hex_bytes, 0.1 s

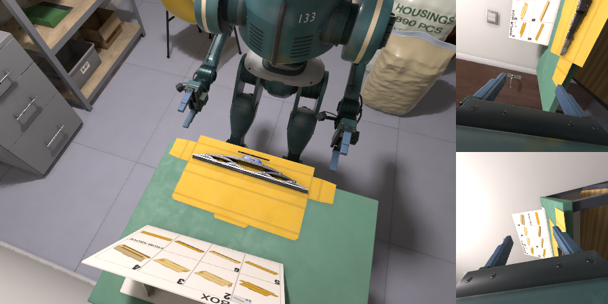R -182 792 589, -34 0 -94, 0 100 0, 81. L 309 791 412, -34 0 -94, 0 100 0, 100. Base. Camera 871, -3 87 49, 100 4 0

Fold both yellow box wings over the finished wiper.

80186580980080080094F80086480680B7FF7F61BC800800800
